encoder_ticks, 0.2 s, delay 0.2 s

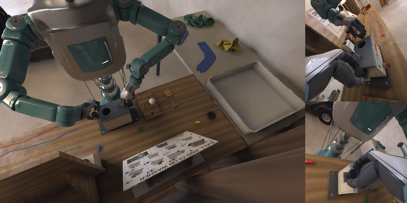R joints 77 28 -81 81 112 -88 -91, 419 -100 173, 0 1 -100, -78 62 1, 39, tips 15 20 124, 24 74 126, 7 74 125. L joints 77 48 -89 118 65 -49 15, 419 99 172, -1 1 -100, -51 86 1, 39, tips 15 -20 124, 24 -74 125, 7 -74 125. Torso joints 370. Base. Camera 852 53 863, -47 21 -86, 40 92 0
2919,2365,1127,2966,3318,1051,1010,39,15,20,124,24,74,126,7,74,125,2924,2597,1031,3390,2789,1493,2216,39,15,-20,124,24,-74,125,7,-74,125,370,0,0,2048

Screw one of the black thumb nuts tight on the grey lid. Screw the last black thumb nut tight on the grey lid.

2976,2200,1041,2833,3256,807,564,16,15,33,124,24,60,126,7,62,125,2757,2486,1168,3497,2386,1057,2870,18,15,-32,124,24,-62,125,7,-62,125,370,0,0,2048
